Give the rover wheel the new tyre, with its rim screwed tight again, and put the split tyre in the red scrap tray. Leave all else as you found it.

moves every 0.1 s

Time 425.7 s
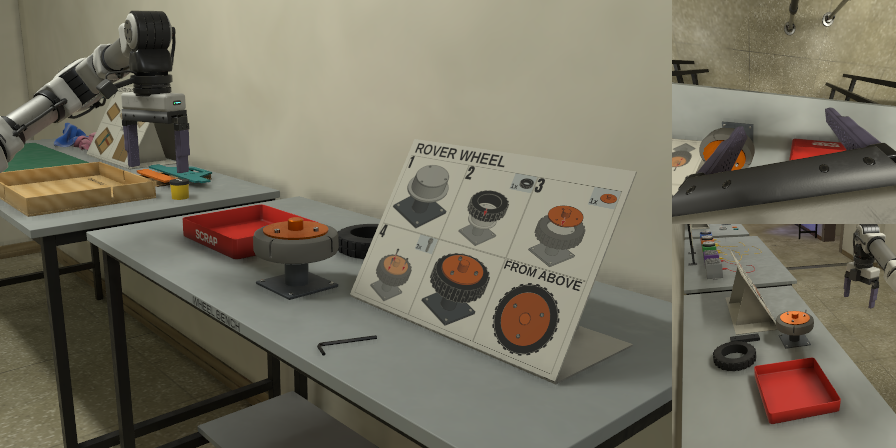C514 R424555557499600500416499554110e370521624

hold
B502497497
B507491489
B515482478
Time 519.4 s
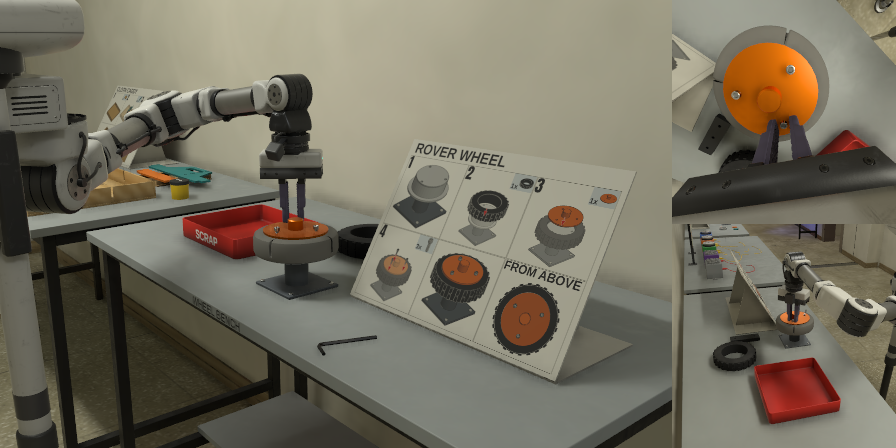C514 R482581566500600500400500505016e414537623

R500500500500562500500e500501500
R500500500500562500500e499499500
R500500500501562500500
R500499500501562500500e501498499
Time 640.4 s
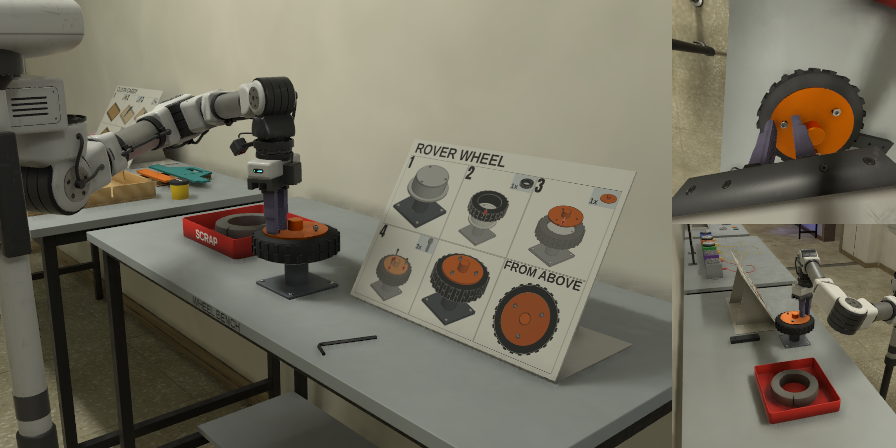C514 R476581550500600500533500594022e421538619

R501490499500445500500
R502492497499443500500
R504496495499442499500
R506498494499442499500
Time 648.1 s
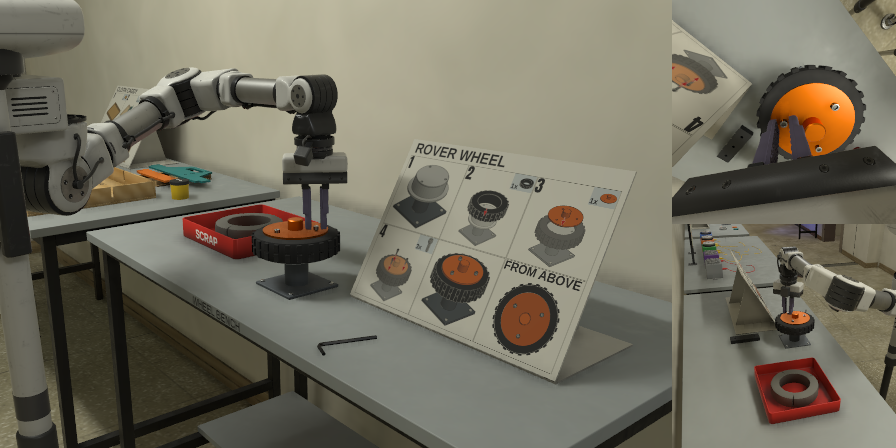C514 R493581553500600501401500485016e426525613

R500500500499438499500
R500500500499438500500e500502501
R499499500499438500500e500500500
R500500499499438500500e502507502
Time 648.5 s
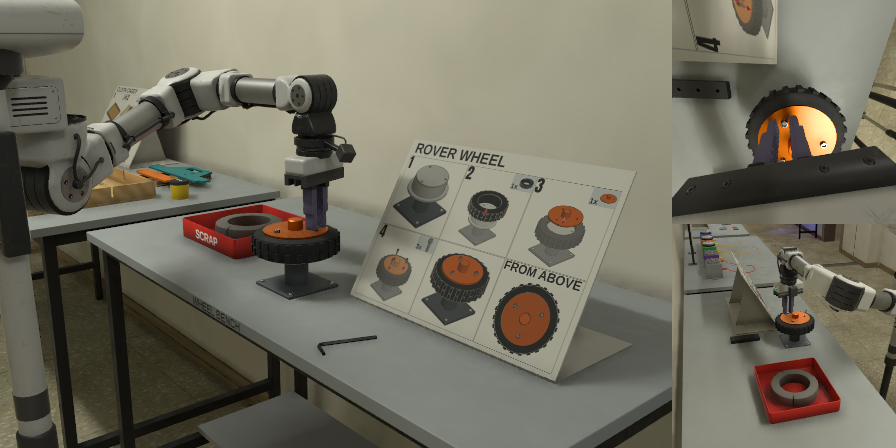C514 R493581553500600500450500413016e426525613

R500500500500438500500
R500501500500438500500e501502500
R500500500500438500500e500500500
R500500500499438499500e500502501
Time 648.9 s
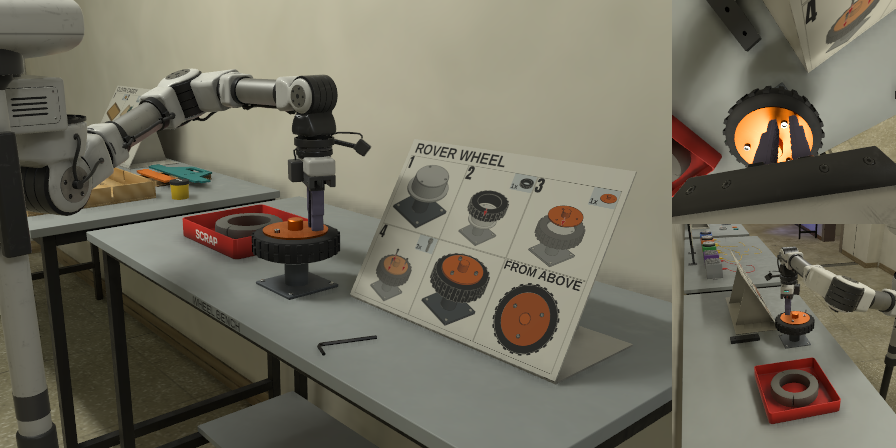C514 R493581553500600500536500407016e426526613

R500499500500438499500e499498500
R500500500499438500500e499497499
R500500500499438500500e500501500
R500500500499438500500
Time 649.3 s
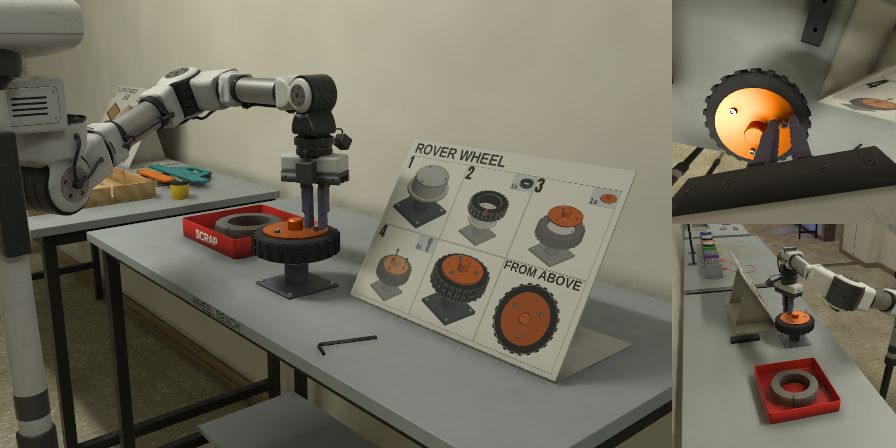C514 R493581553500600500596500470016e426525613

R500500500500438500500e500498499
R500500500500451500500e501503501
R500500500500475500500
hold
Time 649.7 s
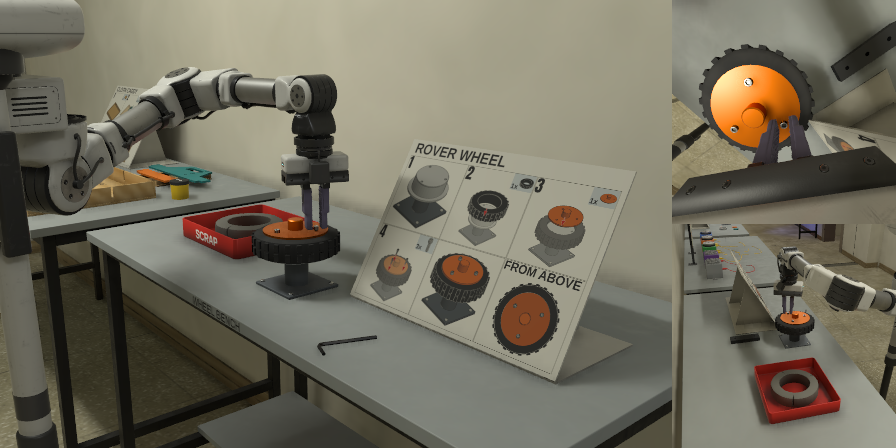C514 R493581553500600501597500526016e426525613

R500500500
hold
R500500500500500500484
R500500500
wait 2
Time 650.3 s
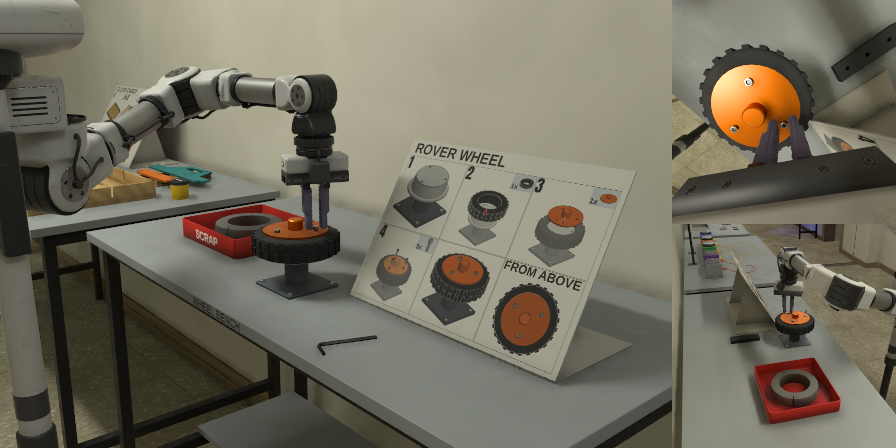C514 R493581553500600501597500526016e426525613

hold
hold
R500501500500513500500
R500501500500537500500
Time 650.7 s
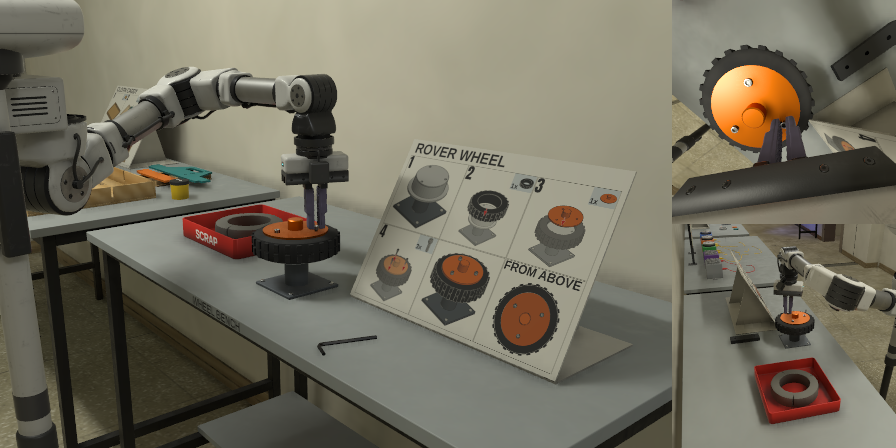C514 R493581553500600501597500524008e426525613

R500501500500555500500e505520505
R500501500500562500500
R500501500501563500500
R500501500501562500500
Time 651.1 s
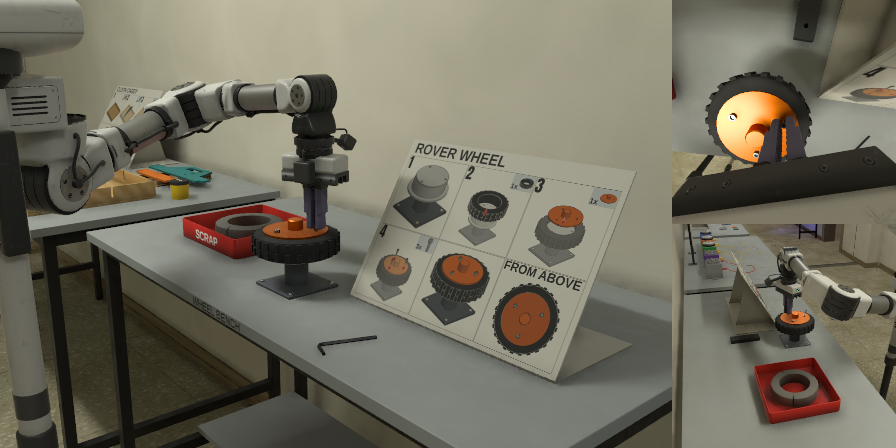C514 R493581553500600500580500440008e428533614

R500501501501562500500e505519502
R499501501500562501500e502509501
R499501501501562501500e500500500
R499501501501562500500
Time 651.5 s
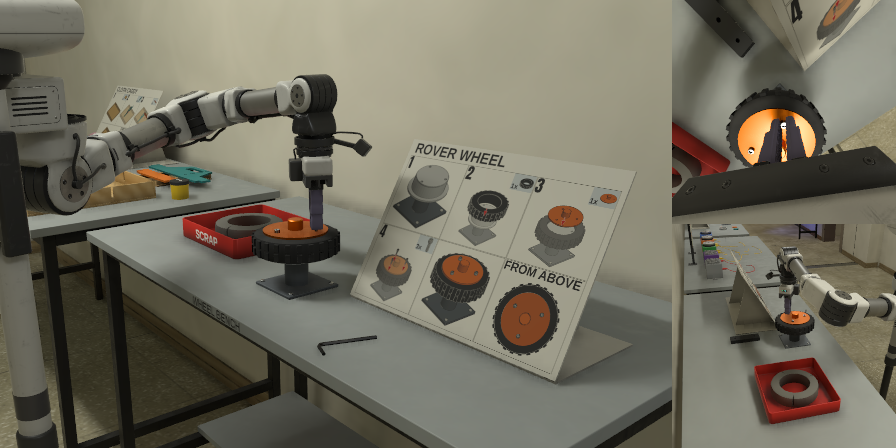C514 R493581553500600500503500400008e430536615

R499501501501563500500e499499500
R499501501501563501500e499497500
R499501501501562501500
R499501501501562501500e499498500
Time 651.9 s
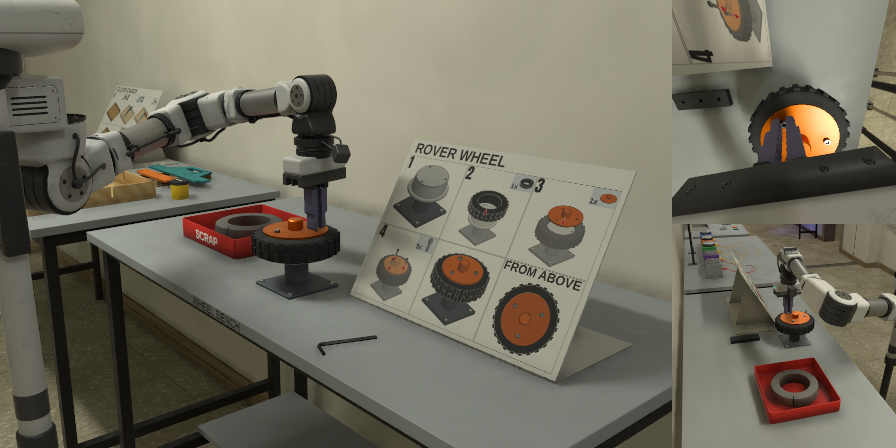C514 R493581552500600500424500436008e430537615

R500501501501562500500
R500501502501562500500e501503500
R500501502501562500500e499497500
R500501502501562500500
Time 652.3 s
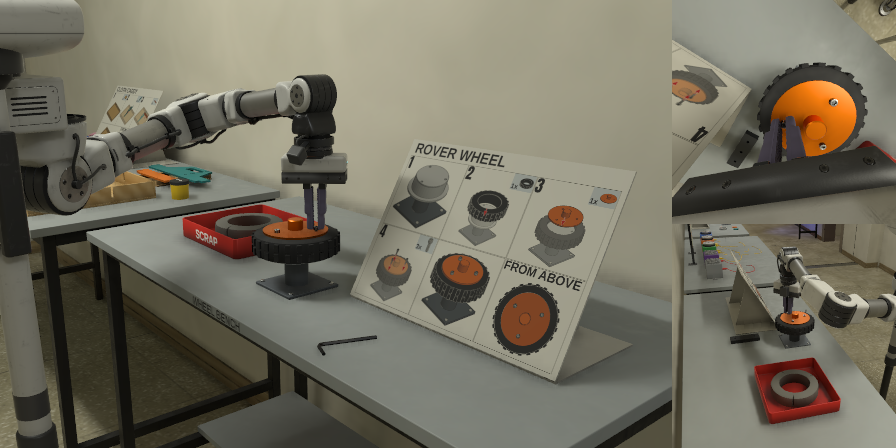C514 R493581552500600500402500520008e429537615

R500501502502562500500e501502500
R500501502502562500500e499495499
R500501502501562500500
R500501501501562500500e500500500
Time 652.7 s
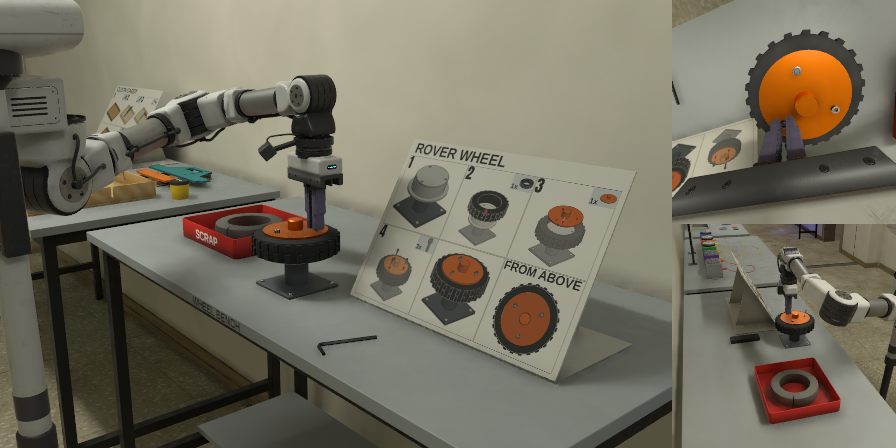C514 R493581552500600500455500589008e430537615

R500501501501562500500e498494500
R500501501501562500500
R501501501501548500500
R501501501501525500500
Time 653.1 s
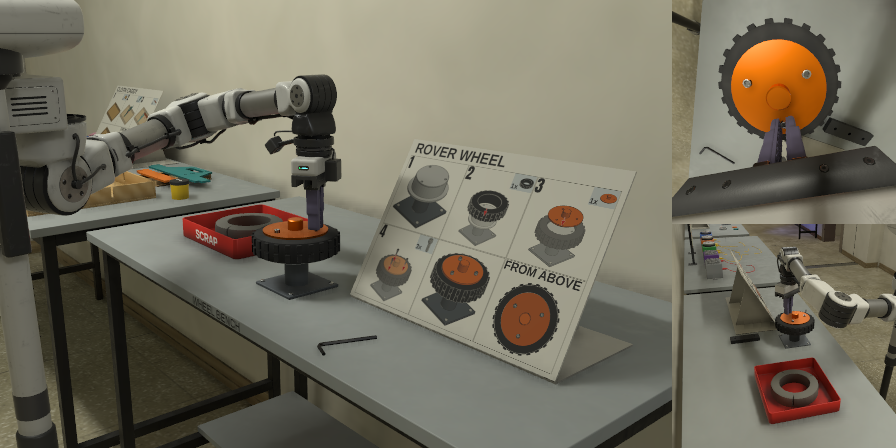C514 R493581553500600500535500594008e430538615

hold
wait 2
R500501501500499500514
R500501501500499500508
hold
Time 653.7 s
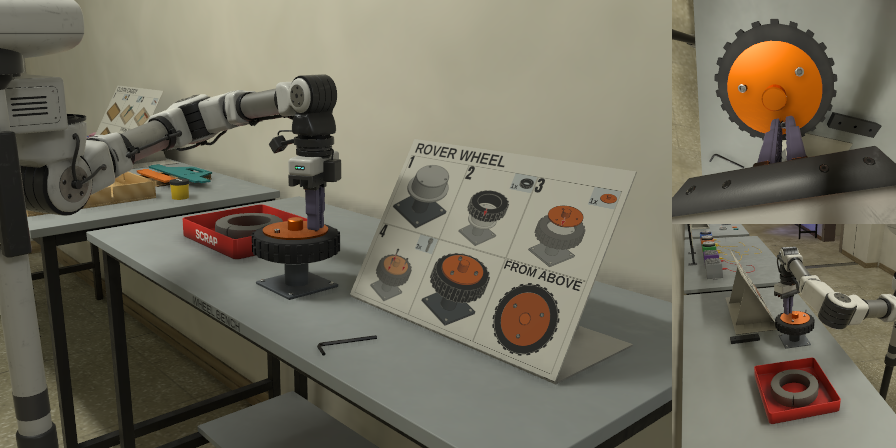C514 R493581553500600500541500591008e430539615

hold
hold
hold
R500499500500487500500
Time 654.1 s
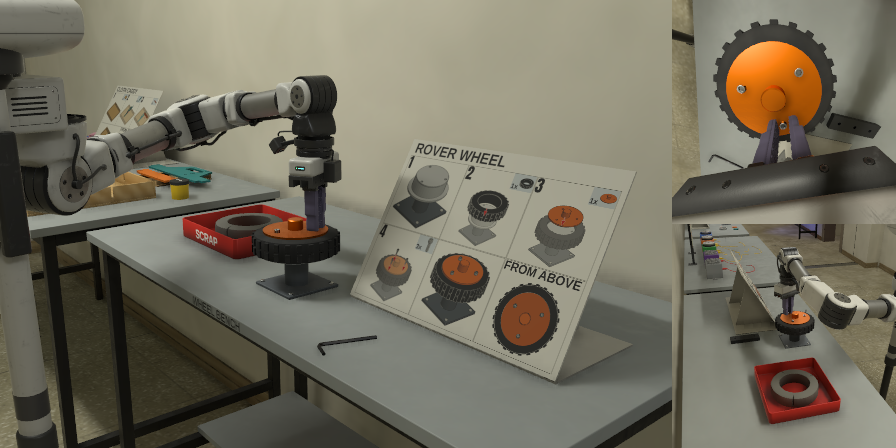C514 R493581553500600500541500591016e430539615

R500499500500463500500
R500500500500445500500
R500500499500439500500
R500500500499438499500
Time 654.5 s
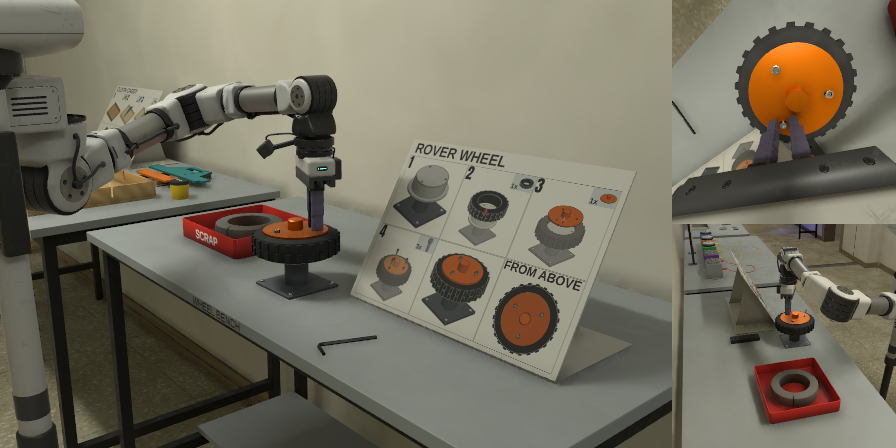C514 R493581553500600501464499593016e429533614

R501500500499438499500
R500500500499438500500
R500500500499438500500
R500500500499438500500e497493499
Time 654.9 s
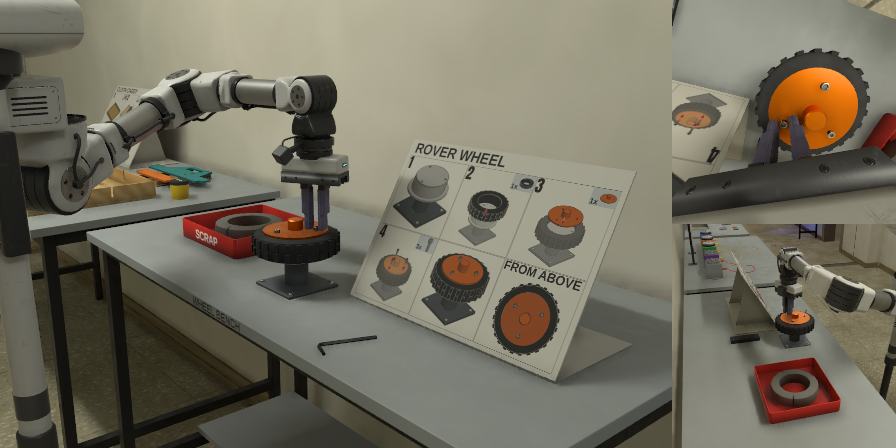C514 R493581553500600500409500540016e426526613

R500500500499438500500e499496499
R500500500500438500500e501502500
R500500500500438500500e500499500
R500500499499438500500e500500500
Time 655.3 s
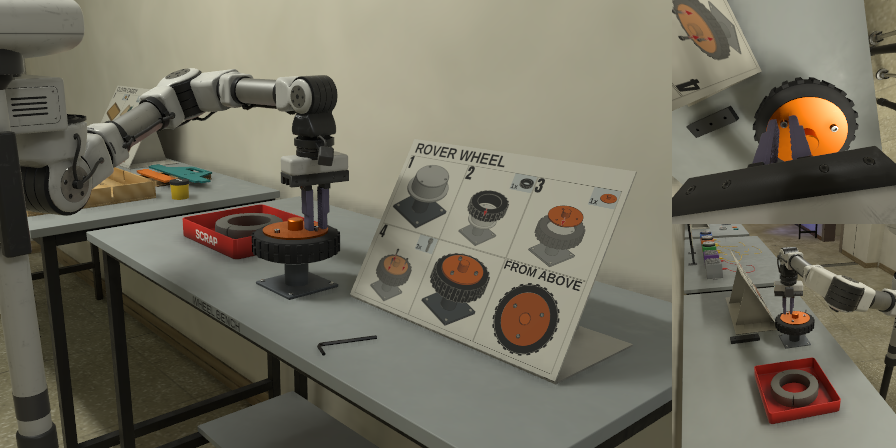C514 R493581553500600500417500444016e426526613

R500500500499438499500e499499500
R500500500500438500500e500503501
R500500500500438500500e501503501
R500500500499438500500e499498500
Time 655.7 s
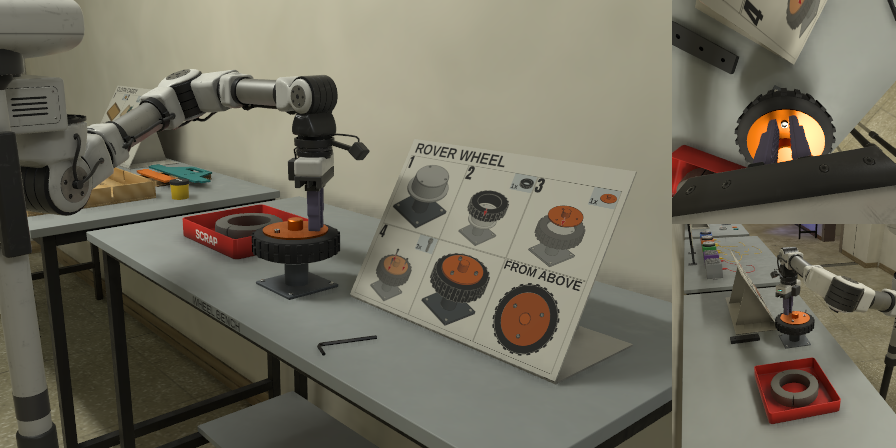C514 R493581553500600500492500400016e426526613

R500500500499438499500e499501501
R500500500500438500500
R500500500500438500500e501502500
R500499500500438500500e500500500
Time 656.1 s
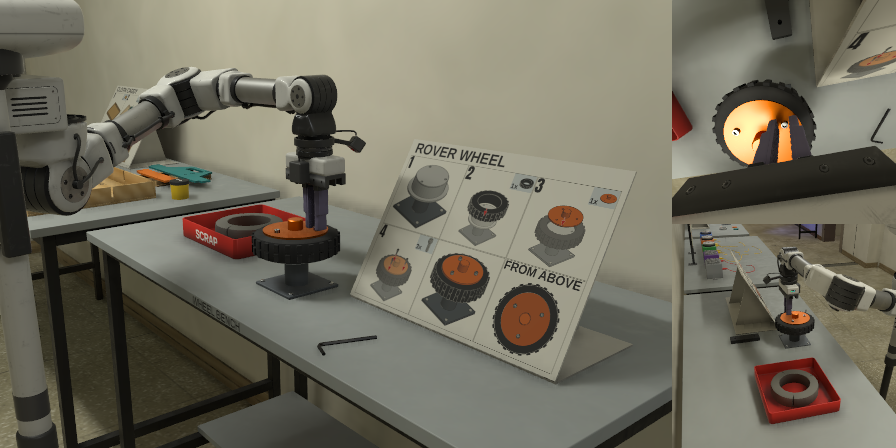C514 R493581553500600501573500432016e426525613

R500500500499438500500e501503501
R500500500499437500500e500499500
R500501500499438500500
R500500500500451500500
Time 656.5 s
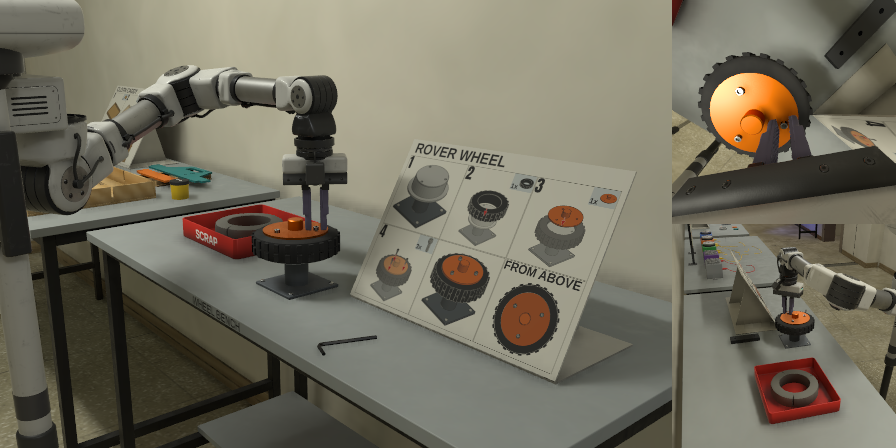C514 R493581553500600500599500513016e426524613

R500499500500475500500
R500500500
hold
hold
R500500500500500500484
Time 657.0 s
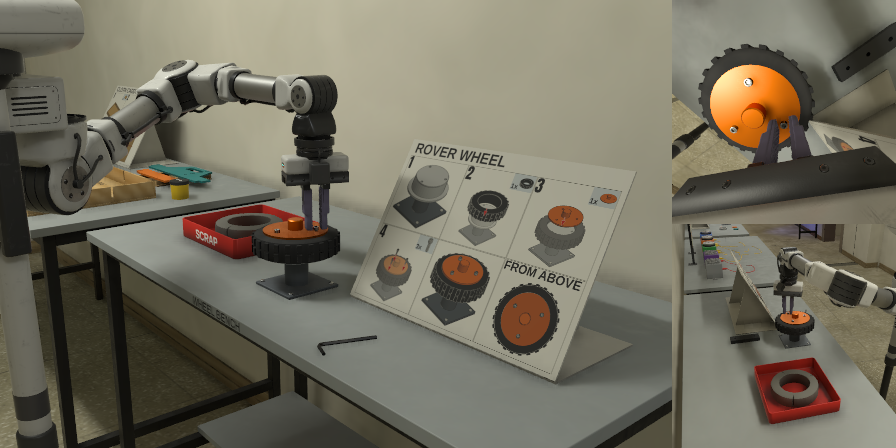C514 R493581553500600500597500526016e425522612

hold
hold
hold
hold
hold
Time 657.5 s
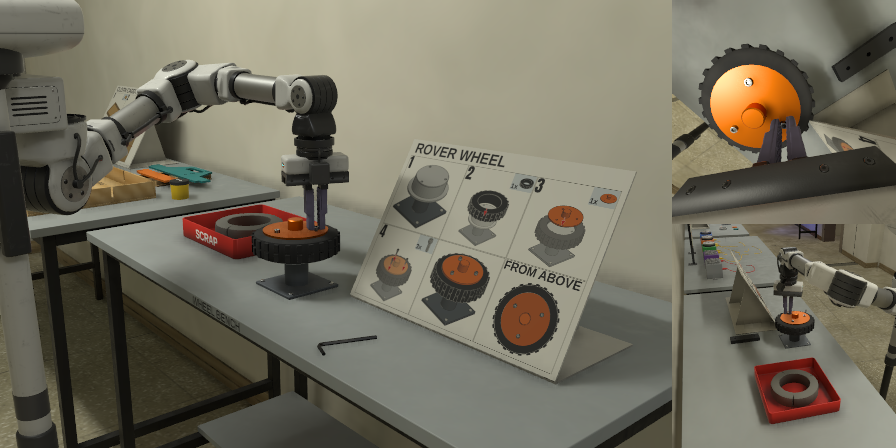C514 R493581553500600500597500526008e425522612

R500500500500514500500
R500500500501538500500e504515504
R500500500501555500500
R500500500500561500500
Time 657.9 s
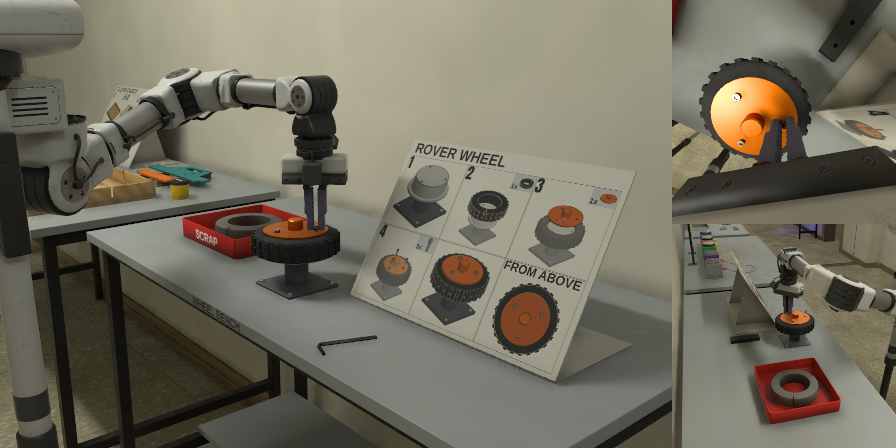C514 R493581553500600501600500491008e427526613

R500500500500562500500
R500500500500562500500
R499500500501562500500e505518503
R499500501501561500500
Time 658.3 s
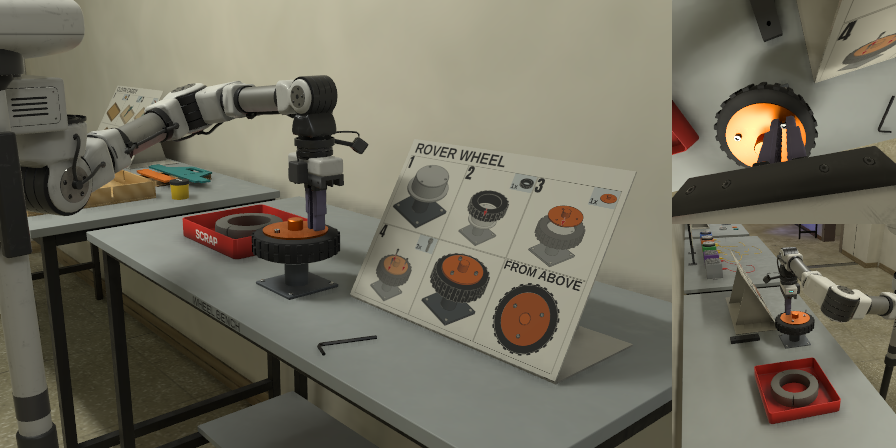C514 R493581553500600500555500417008e429534614

R499500501501562500500
R499500501501562501500e500500500
R499500501501562501500
R499500501501562500500
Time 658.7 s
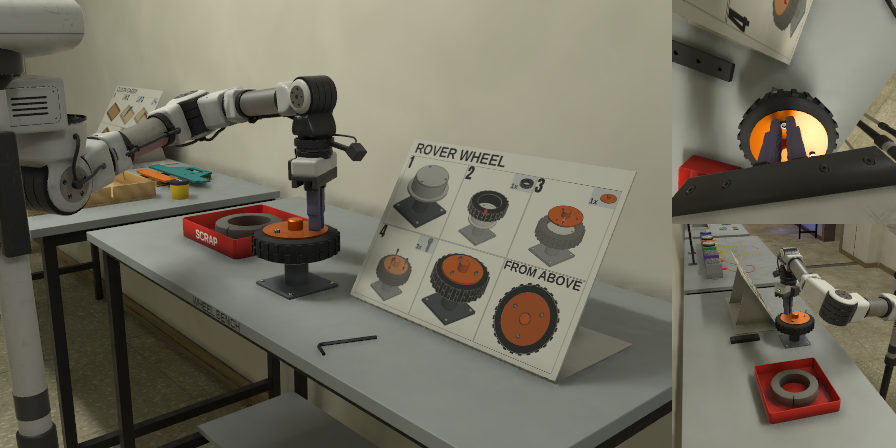C514 R493581552500600500459500409008e430537615

R499500501501562500500e499498500
R499500501501562500500
R499500502502562501500e500499500
R500500502502562501500e499496500
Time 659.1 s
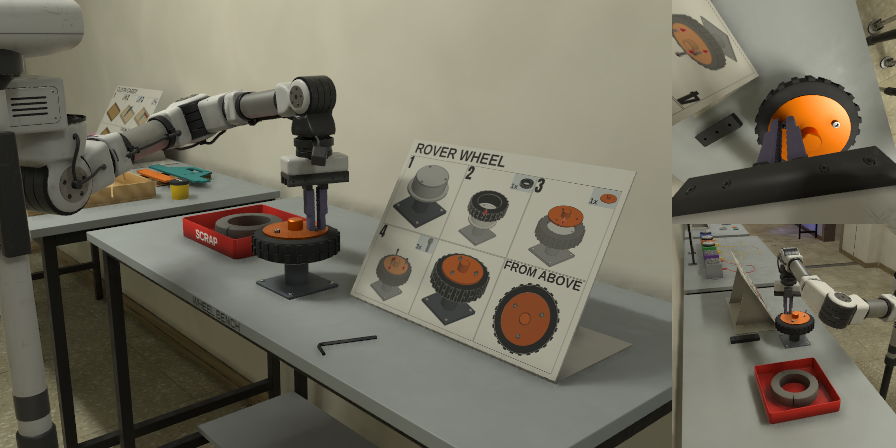C514 R493581552500600500403500476008e430538615

R500500502501562500500
R500500502501562500500e500500500
R500500502501562500500e498495500
R500500502502561500500
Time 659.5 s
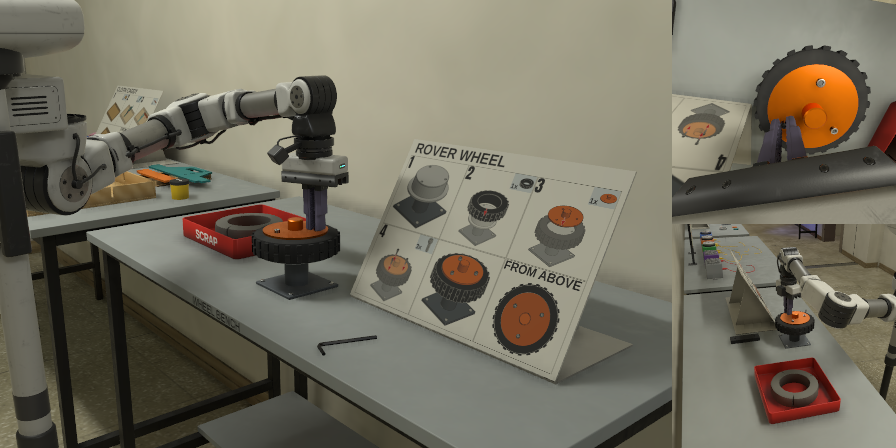C514 R493581552500600500414500552008e429537615

R500500502502561500500e499497500
R500500502501562500500e499495499
R500500501501562500500
R501500501501562500500
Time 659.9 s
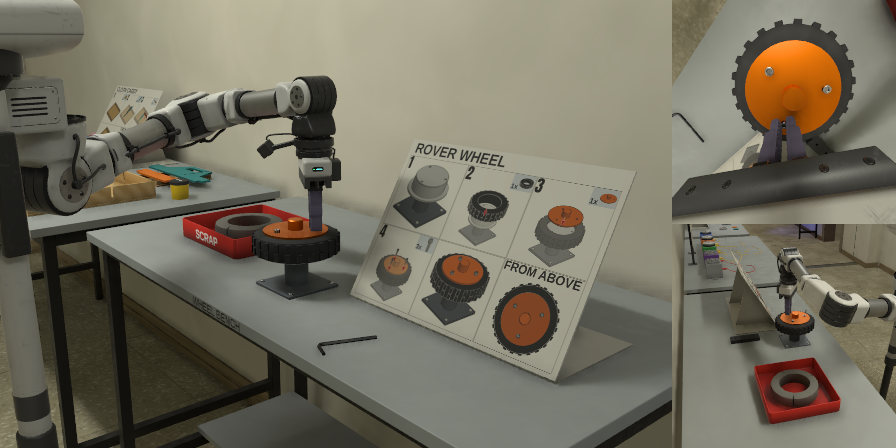C514 R493582553500600500498500600008e430538615

R501500501501549500500
R501500501501525500500
hold
hold
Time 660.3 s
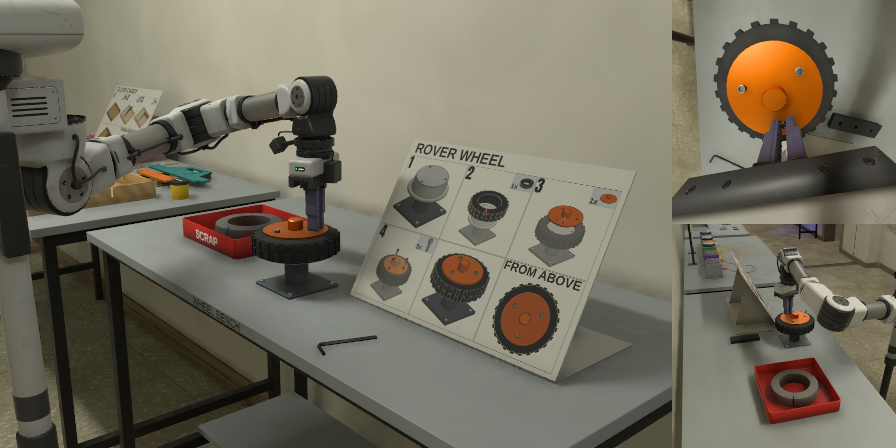C514 R493582553499600500542500591008e431541615

R500500501500499499514
R500500501500499499508
hold
hold
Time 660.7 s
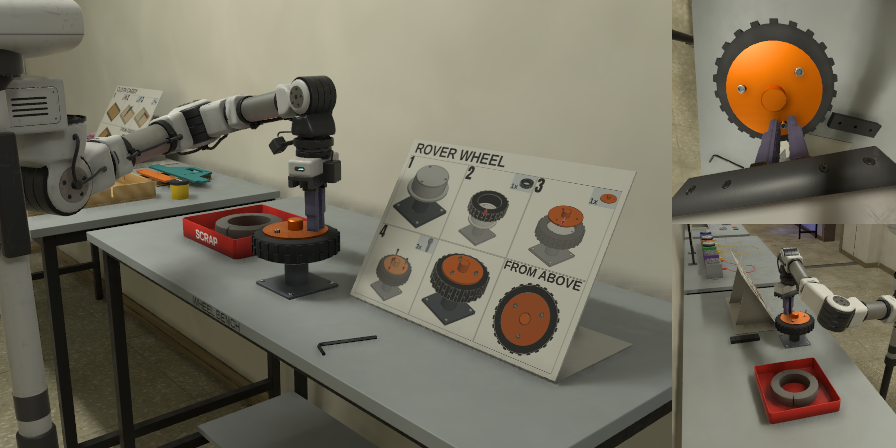C514 R493582553500600500541500591019e430541615

R500500500500495500500
R500500500500475500500
R500500500500453500500
R500500499500441500500
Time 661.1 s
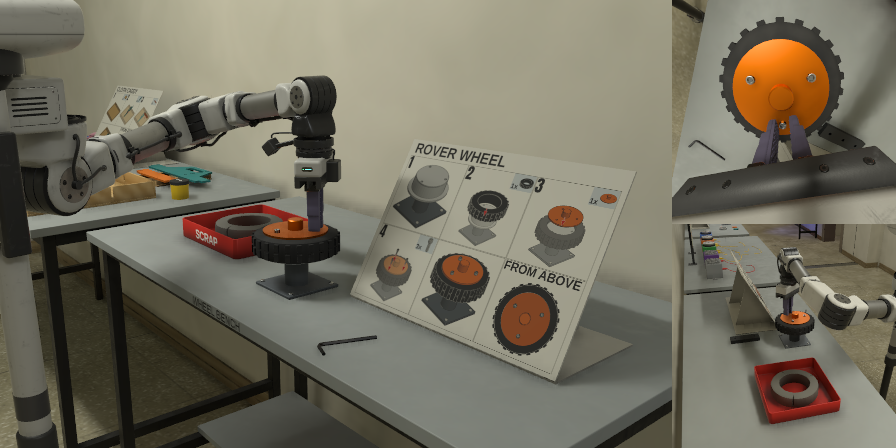C514 R493582553500600500508500600016e430538615

R500500500499438500500
R501500500499437500500
R500500500499438500500
R500500500499438500500
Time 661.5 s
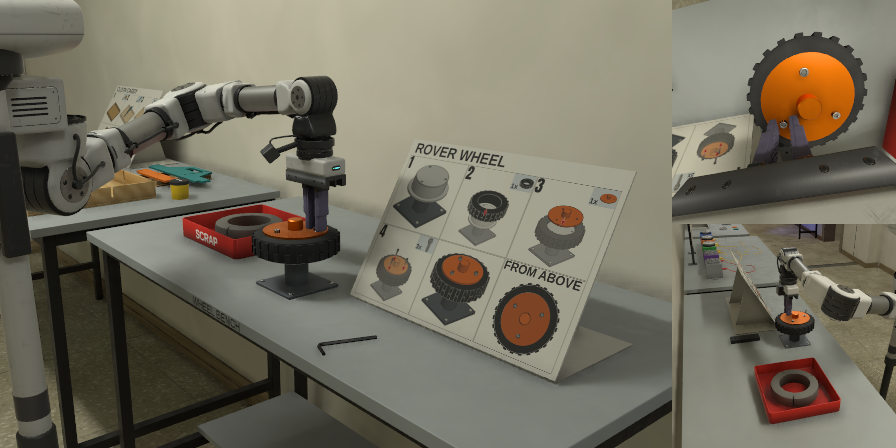C514 R493582553500600501435499576016e428531614

R500499500499438500500
R500499500500438500500
R500500500500438499500e497492499
R500500500499438499500e499498500
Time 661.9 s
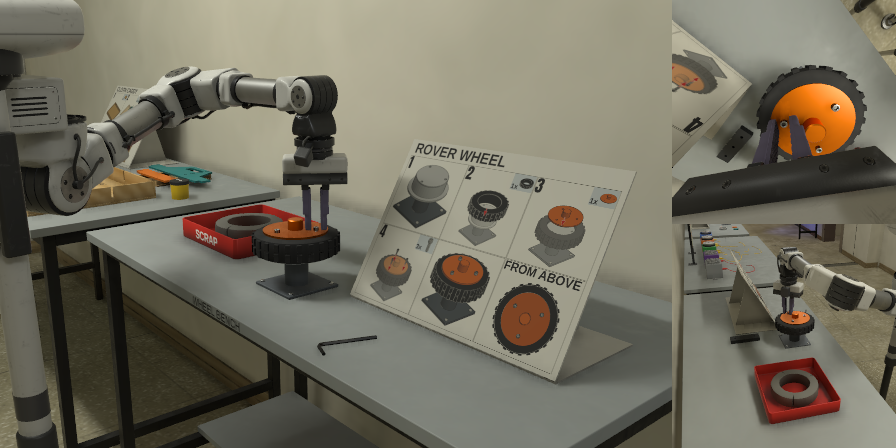C514 R493581553500600501401500485016e426525613

R500500500499438500500e501505502
R500500500499438500500
R500500500499438500500e500503501
R500500500500438500500e500500500
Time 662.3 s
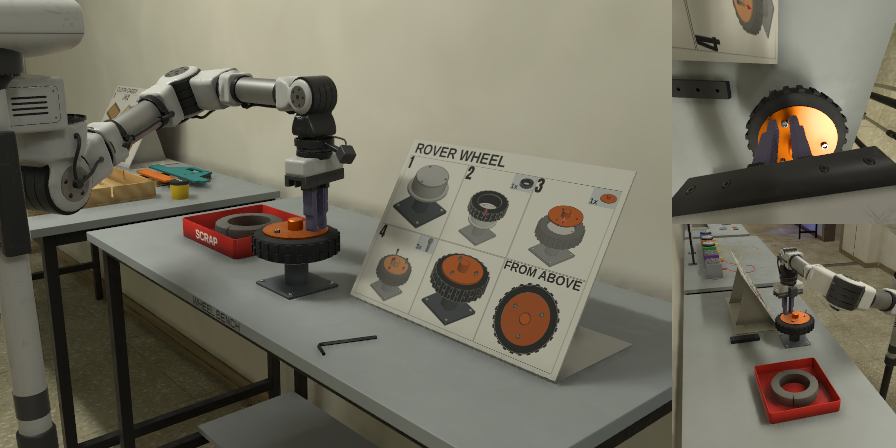C514 R493581553500600500450500413016e426525613

R500501500500438500500e501502500
R500500500500438500500e500499500
R500500500499438499500e499499500
R500500500499438499500e500501500
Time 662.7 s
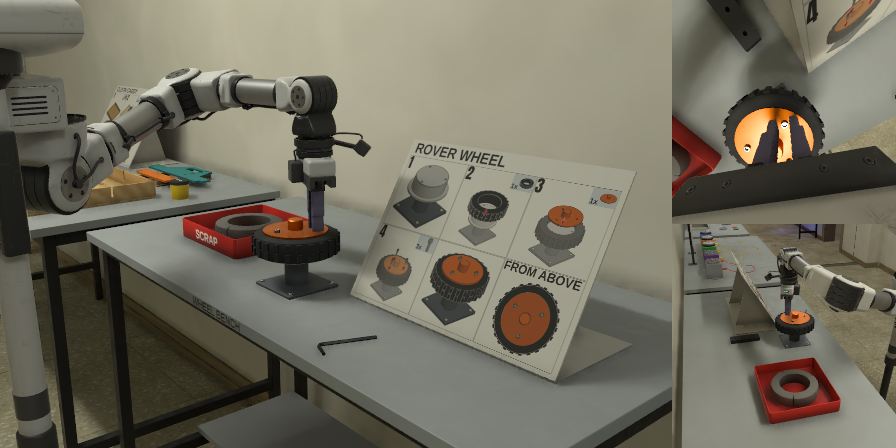C514 R493582553500600500537500407016e426525613

R500500500500438500500
R500500500500438500500e501501500
R500499500499438500500
R500500500499438500500e501504501
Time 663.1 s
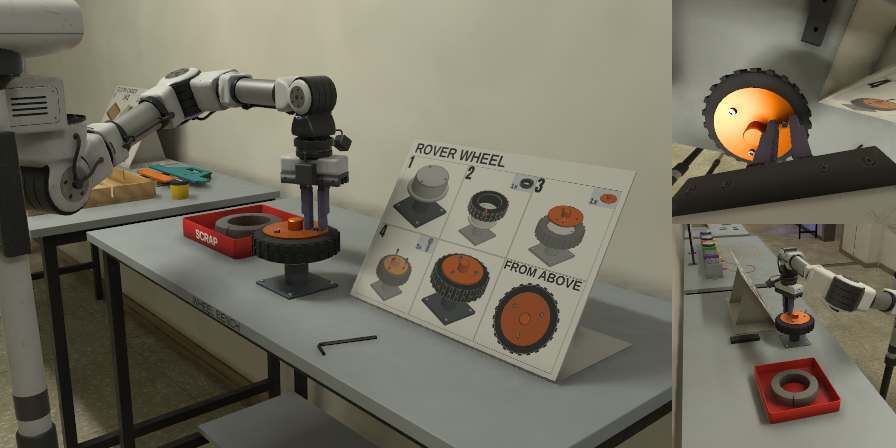C514 R493582553500600500596500471016e426525613

R500500500500442500500e501502500
R500500499500463500500
R500500500500486500500
hold
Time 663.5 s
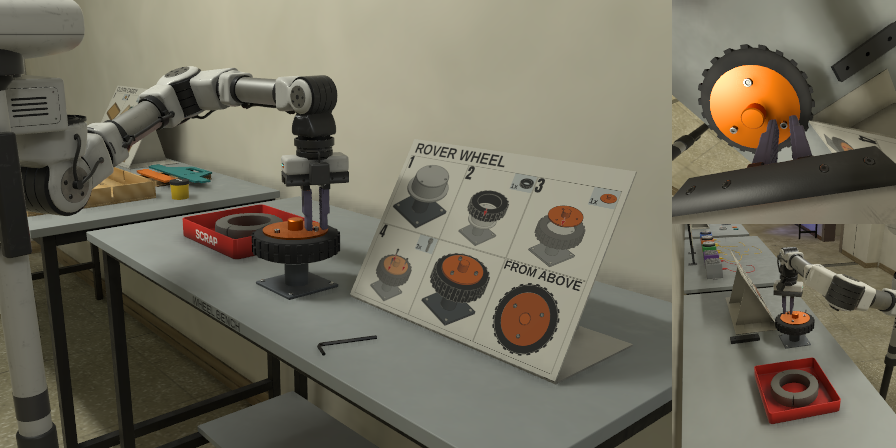C514 R493581553500600501597500526016e426525613

hold
R500500500500500500484
hold
hold
hold
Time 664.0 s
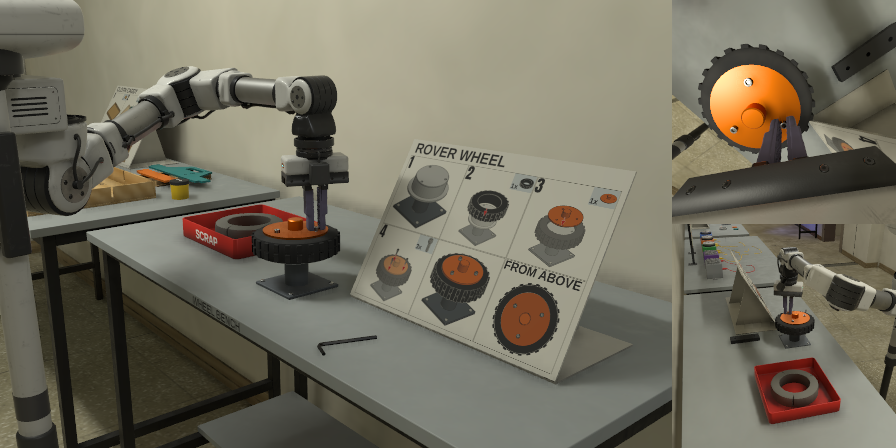C514 R493581553500600501597500526009e426525613

hold
hold
R500500500500513500500
R500500500500537500500
R500500500500555500500
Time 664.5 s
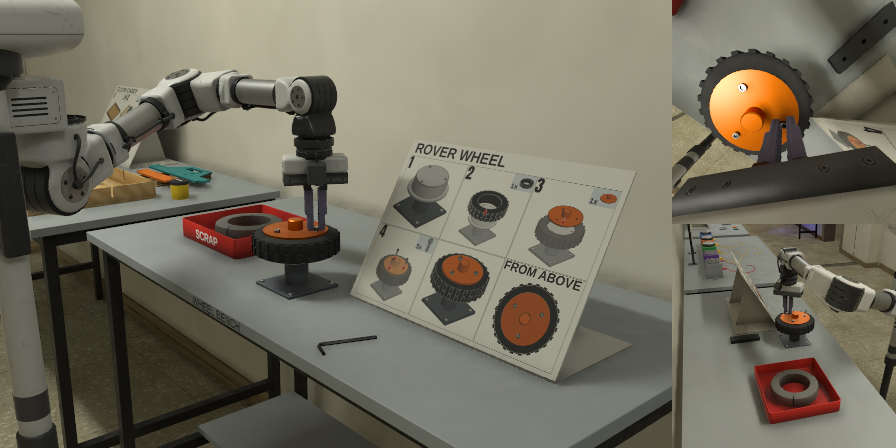C514 R493581553500600500600500502008e426527613

R500500500501561500500e506520504
R500500500501562500500
R500500500501562500500
R500500501500562501500
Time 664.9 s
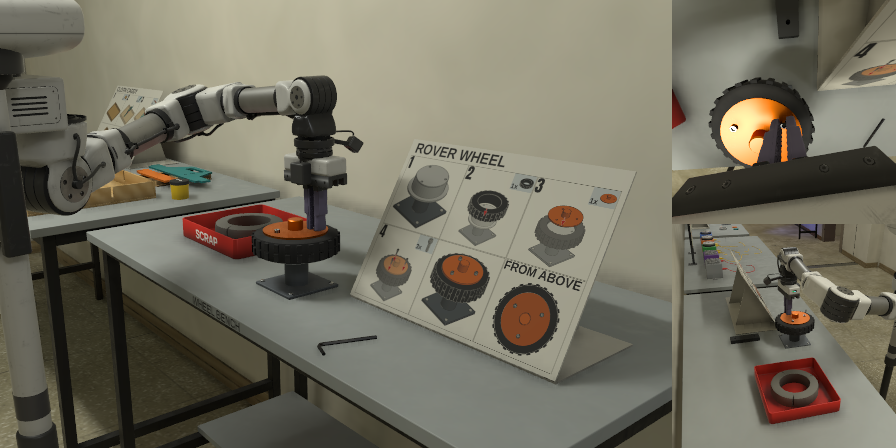C514 R493582553500600501573500431008e429534614

R499500501500562501500
R499500501501562500500e500503501
R499500501501562500500
R499500501501562500500e500501500
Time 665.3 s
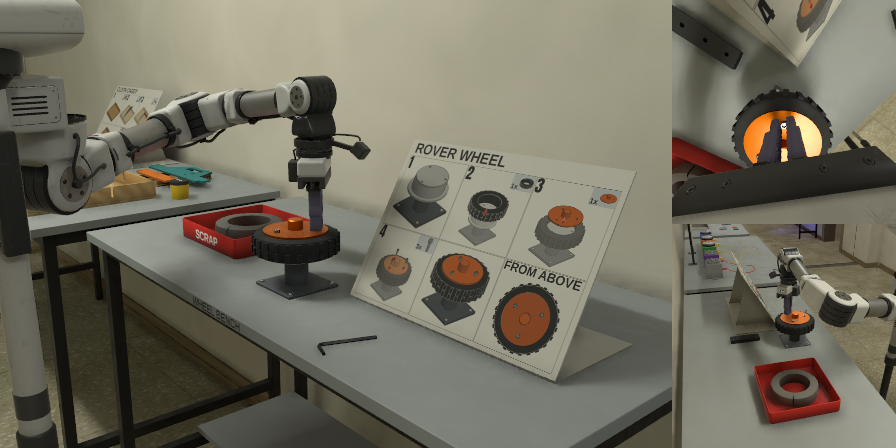C514 R493582553501600500491500400008e430538615

R499500501501562501500e499495499
R499500501501562501500
R499500502501562500500e500500500
R500500502501562500500e498495500
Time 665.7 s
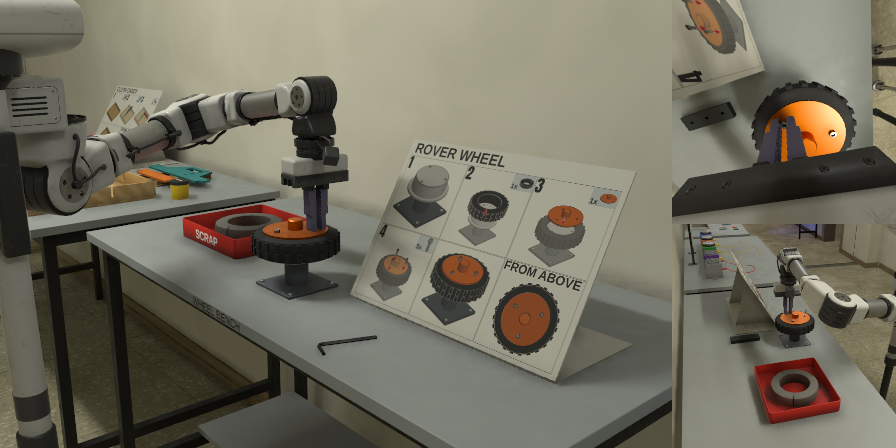C514 R493582552500600500411500455008e430538615

R500500502501562500500
R500500502502562500500e500499500
R500500502502562500500e499496500
R500500502501561500500
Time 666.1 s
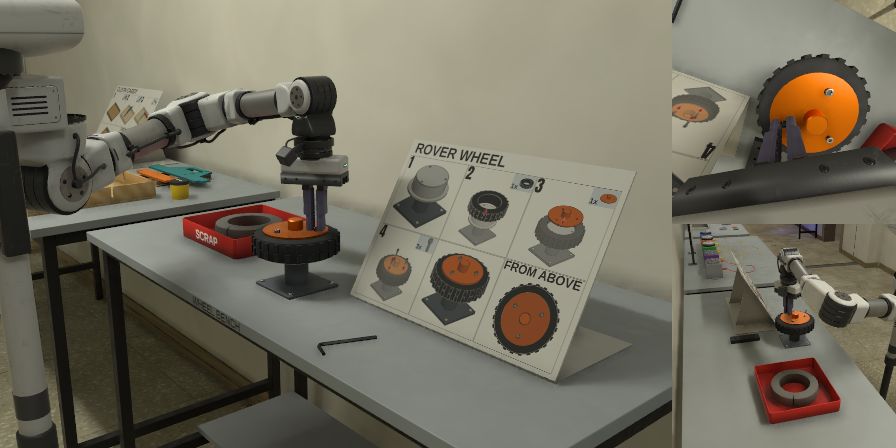C514 R493582552500600500409500542008e430537615

R500500502501561500500e501504500
R500500502501562500500e499495499
R500500502501562500500
R500500502501562500500
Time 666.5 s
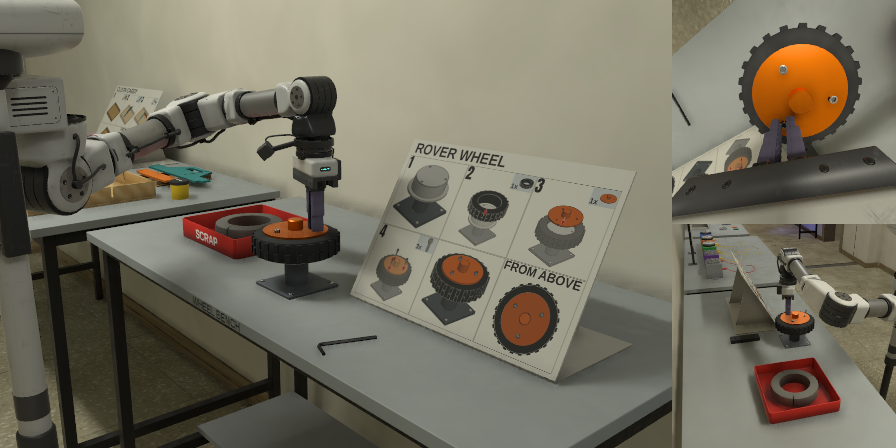C514 R493582552500600500476500597008e430538615

R500500501501562500500
R501500501501548500500
R501500501501525499500
hold
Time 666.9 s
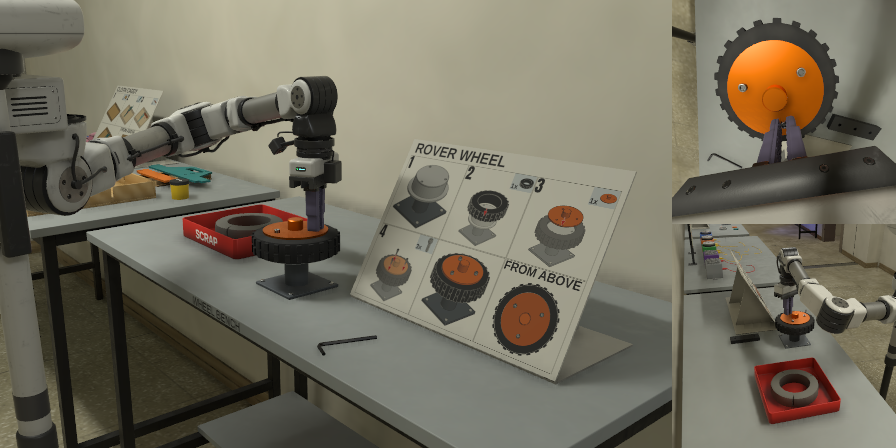C514 R493582553500600500541500591008e431542615

hold
hold
R500500501501499500515
R500500501501499500507
hold
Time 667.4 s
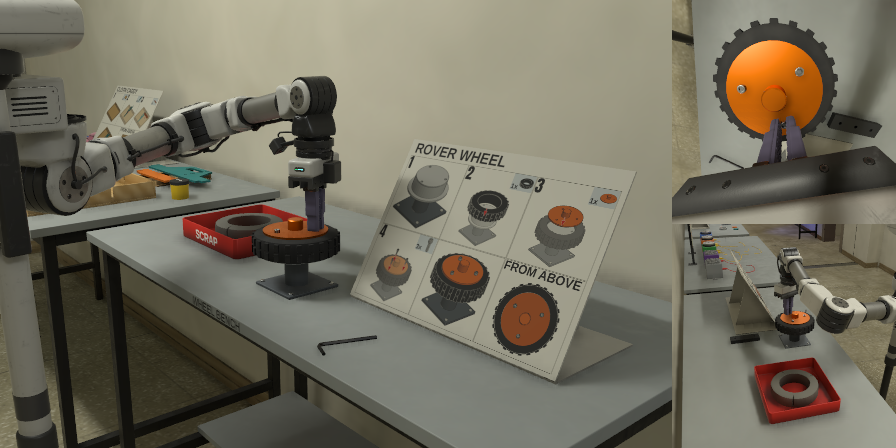C514 R493582553500600500542500591008e431542615

hold
hold
hold
R500500500500486500500e498493500
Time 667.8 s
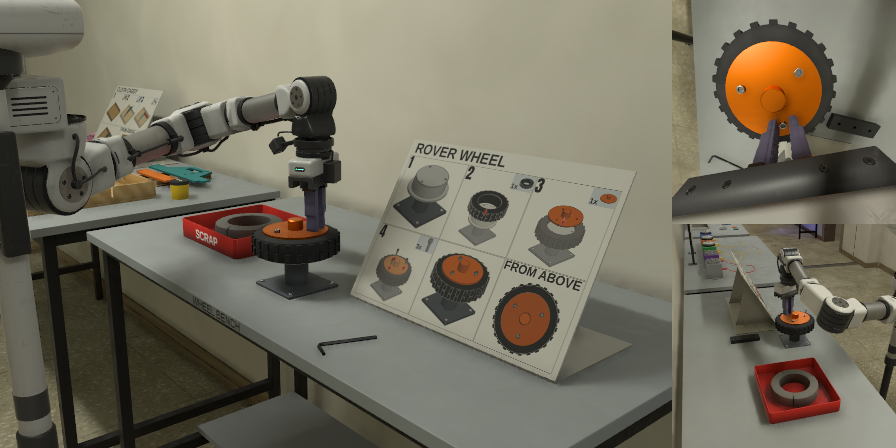C514 R493582553500600501541499591015e431542615

R500500500499463500500e492474499
R500500500499445500500
R500500500500439500500
R500500500499438500500
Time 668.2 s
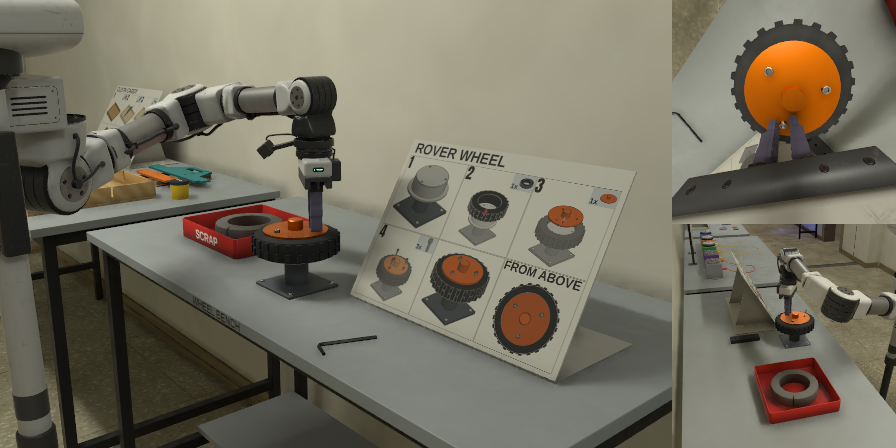C514 R493582553500600501475499597015e428533614

R500500500499438499500e496488498
R500500500499438499500
R500500499499438500500
R500499500499438500500e497486496
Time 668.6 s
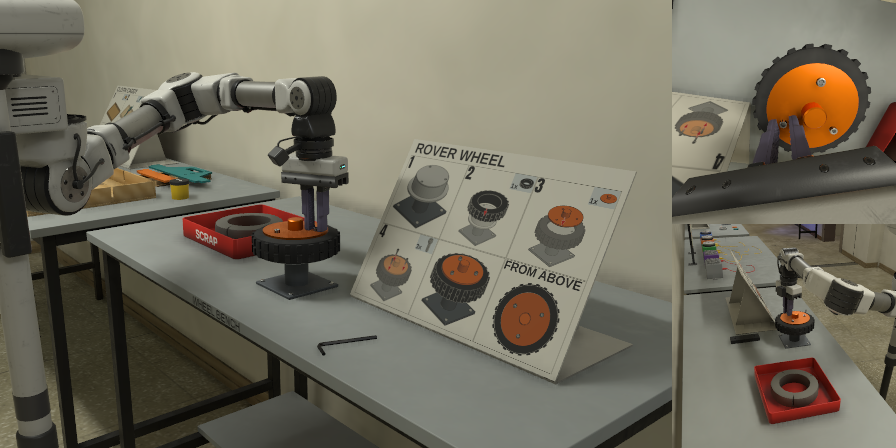C514 R493582553500600500408500540015e426527613

R500500500499438500500e499496499
R500500500499438500500e501503501
R500500500499438500500e500498499
R500500500500438500500e501501500
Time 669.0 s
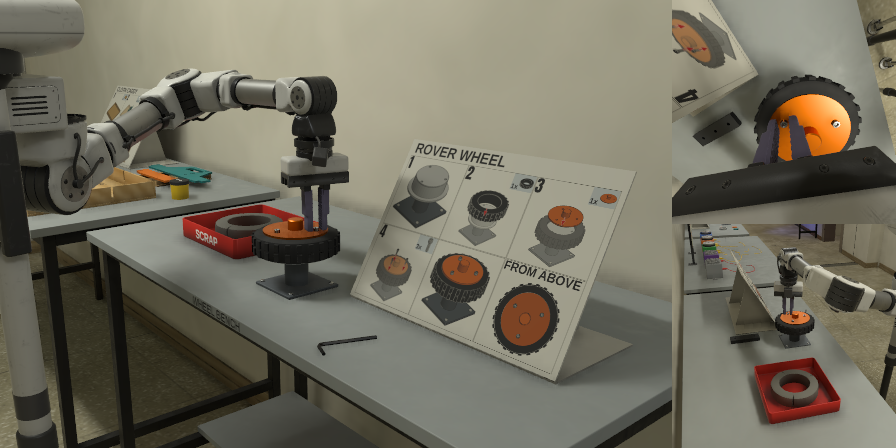C514 R493582553500600500411500453015e426525613

R500500500500438500500e500500500
R500500500499438500500e501505501
R500500500500438500500e499499500
R500500500500438500500e500502501
